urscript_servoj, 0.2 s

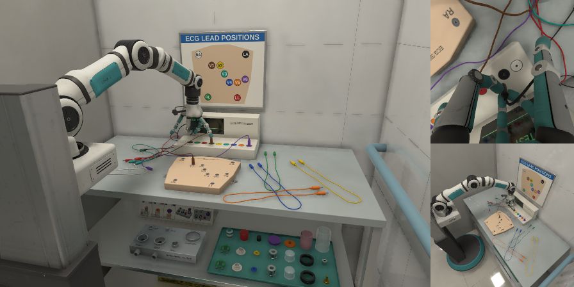R joints 14 62 55 6 65 -16, 749 -153 106, 0 9 -100, 100 -1 0, 15, tips 0 -10 131, 92 -30 145, 8 13 132, -13 17 141, -109 -36 131. Torso joints 753. Base. Camera -584 -601 570, 91 22 -35, 23 -97 -3
servoj([0.2511, 1.0776, 0.9546, 0.0980, 1.1313, -0.2834])
rq_move(231)
set_thumb([0.000, -0.010, 0.131])
set_index([0.092, -0.030, 0.145])
set_middle([0.008, 0.013, 0.132])
set_ring([-0.013, 0.017, 0.141])
set_little([-0.109, -0.036, 0.131])
set_torso([0.753])
set_base([0.000, 0.000, 0.0000])

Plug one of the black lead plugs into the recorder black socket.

servoj([0.2501, 1.0870, 0.9496, 0.0961, 1.1263, -0.2809])
rq_move(255)
set_thumb([0.000, -0.003, 0.125])
set_index([0.097, -0.031, 0.142])
set_middle([0.002, 0.002, 0.124])
set_little([-0.111, -0.036, 0.129])
set_base([0.000, 0.000, -0.0005])
